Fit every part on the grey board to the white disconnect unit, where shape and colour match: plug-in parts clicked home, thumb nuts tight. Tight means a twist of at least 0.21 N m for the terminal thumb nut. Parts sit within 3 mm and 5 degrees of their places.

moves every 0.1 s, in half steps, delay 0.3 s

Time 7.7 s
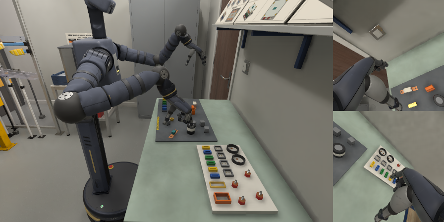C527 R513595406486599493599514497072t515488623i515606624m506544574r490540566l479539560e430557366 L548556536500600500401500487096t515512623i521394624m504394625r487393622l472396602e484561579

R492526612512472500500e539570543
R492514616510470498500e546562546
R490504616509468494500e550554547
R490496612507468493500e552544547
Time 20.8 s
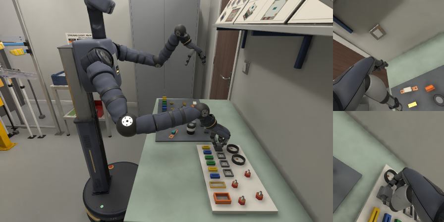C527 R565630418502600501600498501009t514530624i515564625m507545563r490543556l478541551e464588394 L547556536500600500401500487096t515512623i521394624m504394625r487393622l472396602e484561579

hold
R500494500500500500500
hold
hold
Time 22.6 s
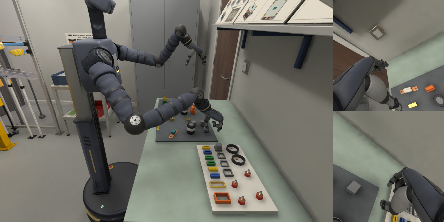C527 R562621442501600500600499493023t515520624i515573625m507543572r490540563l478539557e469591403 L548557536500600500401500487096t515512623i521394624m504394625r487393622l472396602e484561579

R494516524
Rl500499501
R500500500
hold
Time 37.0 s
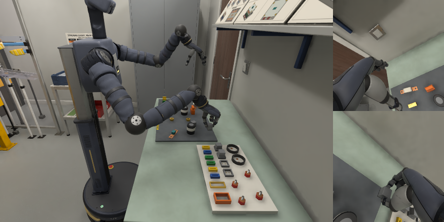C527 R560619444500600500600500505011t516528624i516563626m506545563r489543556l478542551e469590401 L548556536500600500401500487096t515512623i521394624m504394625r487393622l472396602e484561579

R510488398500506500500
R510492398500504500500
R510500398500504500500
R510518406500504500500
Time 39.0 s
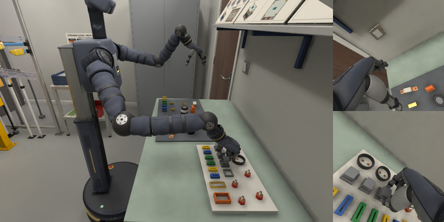C527 R566628392500600501600500500011t516528624i516563626m506545563r489543556l478542551e462582388 L548556536500600500401500487096t515512623i521394624m504394625r487393622l472396602e484561579

R500508500t503522493i502480492
R500516500t504532488i505470486r500500501
R500520500t505535486i506468485
R500524500r500501500
R500524500t504535485
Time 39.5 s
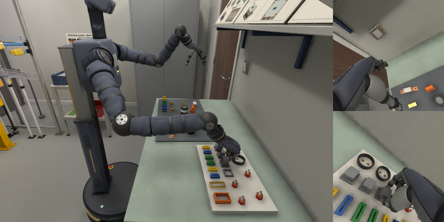C527 R566628392501600501600499500011t516528624i516563625m506545563r489543556l478542551e462582388 L548556536500600500401500487096t515512623i521394624m504394625r487393622l472396602e484561579

Ri506468485
R500512500
R500500500
R500496500
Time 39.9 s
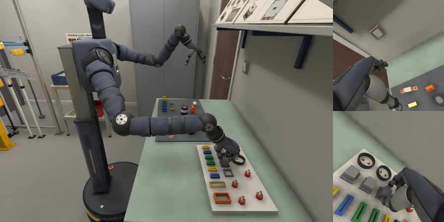C527 R566629392501600501600499500010t517528624i515562625m506545563r490543556l478542551e462583389 L547556536500600500401500487096t515512623i521394624m504394625r487393622l472396602e484561579

R500494500
hold
hold
R500496500t501518495i502482494
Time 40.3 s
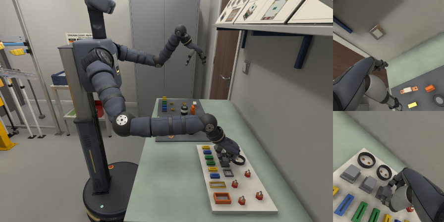C527 R566630392500600501600500500010t517528624i516563625m506545563r490543556l478542551e462583389 L548557536500600500401500487096t515512623i521394624m504394625r487393622l472396602e484561579

R500498500t499500500i500499500
Rt500499500i500501500
R500496500t500498500i500503500
R500484500t500497500i500503500
R500468500t500494500i500508500m500500502r500499502l500499501
R500462500t499491500i500509500m500497504r500498505l501497503
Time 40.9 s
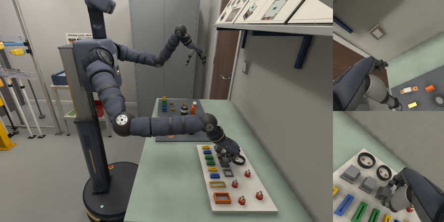C527 R566629392500600501600500500014t517526625i515565626m506545563r490543556l478542551e462583389 L548556536500600500401500487096t515512623i521394624m504394625r487393622l472396602e484561579

R498466502t499494500m500498507r500499504l500499504
R498482500t499498500m500499507r501497504l501499503
Rm500501506r500498504l501500505
R500500500m500501504
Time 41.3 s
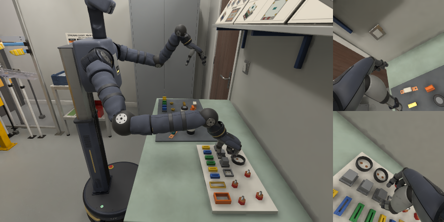C527 R566623392501600501600499500024t516519625i515573626m506543566r490542559l478540553e462581387 L548556536500600500401500487096t515512623i521394624m504394625r487393622l472396602e484561579

Rr500500502l500500504
Rr500500502
Rm500500501 B500500504
B500500510
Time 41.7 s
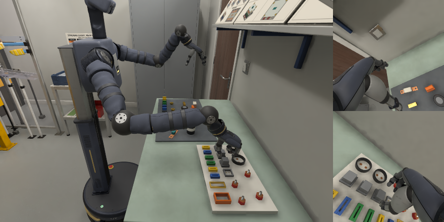C527 R566621392500600501600500500026t515518625i515575626m506543573r490540564l479539558e462580387 L548556536500600500401500487096t515512623i521394624m504394625r487393622l472396602e484561579

Rr500501501 B500500518
B500500526
R501500504 L499500504 B500500533
L499500504 B500500539
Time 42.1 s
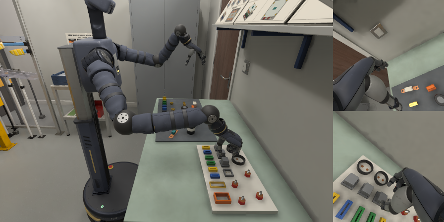C527 R568621395500600501600500502026t515518625i515575626m506543574r490540565l478540559e463580388 L547556539500600500401500486096t515512623i521394624m504394625r487393622l472396602e483561580

R500498502 B500500546
R500498502 B500500552
L498500502 B500500557
B500500562
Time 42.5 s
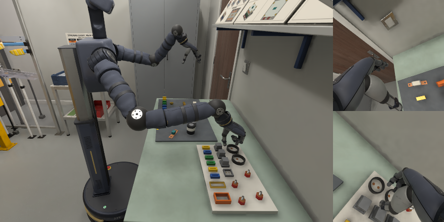C527 R578622414500600501599500512026t515518625i515575626m506543574r490540566l478540559e474580395 L542556555500600500403500475096t515512623i521394624m504394625r487393622l472396602e475561588

B500500567
R498498502 L498500502 B500500571
B500500574
B500500578
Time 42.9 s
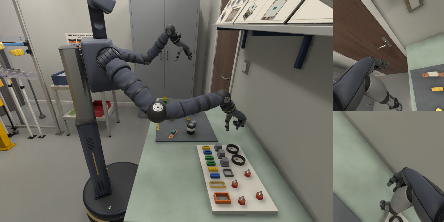C527 R592622454500600501595500532026t515518625i515575626m506543574r490540566l478540559e496580415 L527557584500600500410500456096t515512623i521394624m504394625r487393622l472396602e453561604

R500500502 B500500580
B500500582
B500500582
B500500583
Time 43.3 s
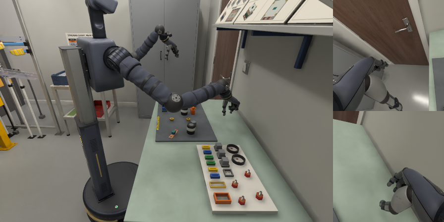C527 R597621495500600501586500551026t515518625i515575626m506543574r490540566l478540559e509580433 L507557609500600500421500438096t515512623i521394624m504394625r487393622l472396602e434561612

B500500583
B500500582
B500500580
B500500578
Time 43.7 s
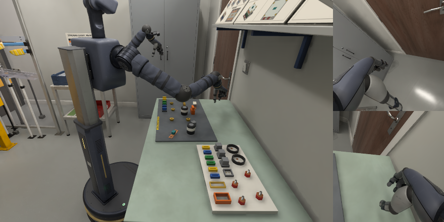C527 R592622545500600501570500571026t515518625i515575626m506543574r490540566l478540559e522580463 L476557633500600500439500420096t515512623i521394624m504394625r487393622l472396602e405561617

R500498498 B500500575
B500500571
B500500566
R500500498 B500500562
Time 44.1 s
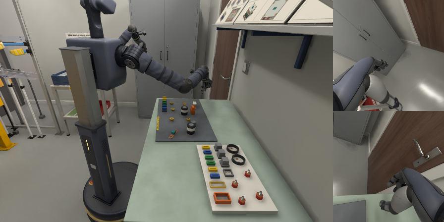C527 R575622591500600500551500586026t515518625i515575626m506543574r490540566l478540559e527580495 L442557648500600500461500408096t515512623i521394624m504394625r487393622l472396602e376561616

B500500557
B500500551
R502500498 B500500545
L502498500 B500500539
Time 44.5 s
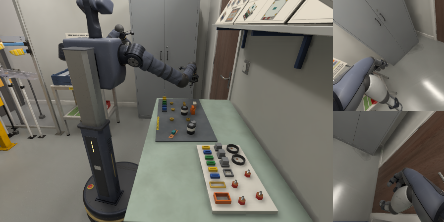C527 R553621624500600500533500594026t515518625i515575626m506543574r490540566l478540559e525580522 L411557654500600500480500402096t515512623i521394624m504394625r487393622l472396602e352561609

B500500532
R502498498 B500500525
L504500497 B500500517
R504500497 B500500510
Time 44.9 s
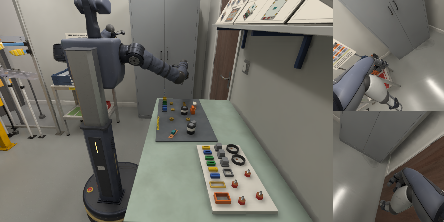C527 R536621644500600500520500598026t515518625i515575626m506543574r490540566l478540559e521580540 L390556654500600500493500400096t515512623i521394624m504394625r487393622l472396602e337561601

L504500499 B499500504
B492500500
B481500499
B469500499
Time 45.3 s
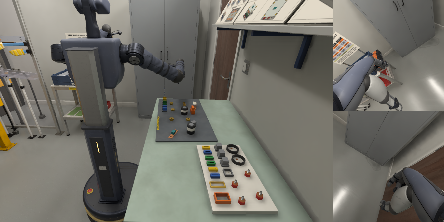C527 R529621650500600500515500599026t515518625i515575626m506543574r490540566l478540559e518580546 L384557654500600500497500400096t515512623i521394624m504394625r487393622l472396602e332561598

B459500498
B450500498
B443500498
B438500498
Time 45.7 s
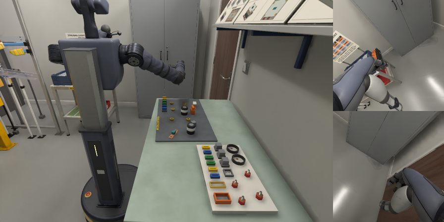C527 R529622640499600500516500599026t515518625i515575626m506543574r490540566l478540559e518580539 L384557645500600499497499400096t515512623i521394624m504394625r487393622l472396602e332561590

B436500498
B436500498
B438500498
L498500500 B442500499
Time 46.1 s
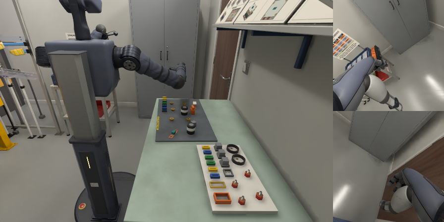C527 R529622613499600500516500599026t515518625i515575626m506543574r490540566l478540559e518580514 L384557618500600500497500400096t515512623i521394624m504394625r487393622l472396602e331561566

B449500499
B457500499
B467500499
B478500499
